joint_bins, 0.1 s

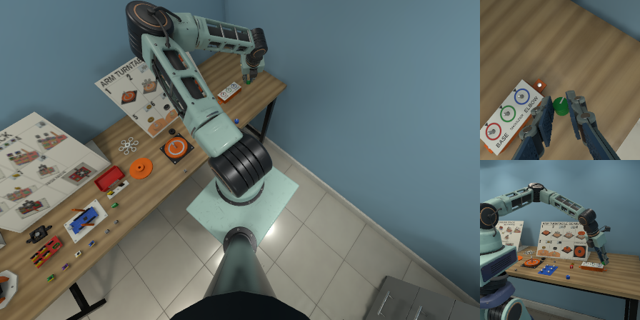R joints 10 73 -69 107 -74 -59 -83, 366 -483 101, 30 -29 -91, -67 -75 1, 22. Torso joints 404. Base. Camera -44 92 734, 23 -28 -93, -78 -63 0

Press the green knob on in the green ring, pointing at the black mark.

130 127 130 131 137 123 109 19 128 128 128 128
